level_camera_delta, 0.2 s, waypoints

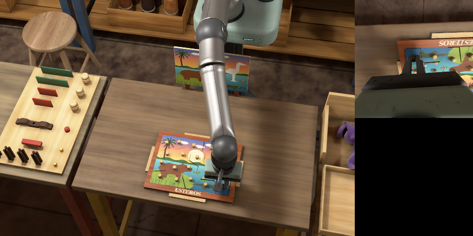R 74 1450 760, 0 100 0, -99 0 16, 11. Base. Camera 1480, -4 81 58, 100 5 0

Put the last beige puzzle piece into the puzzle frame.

R500500501500500500517 B500500500
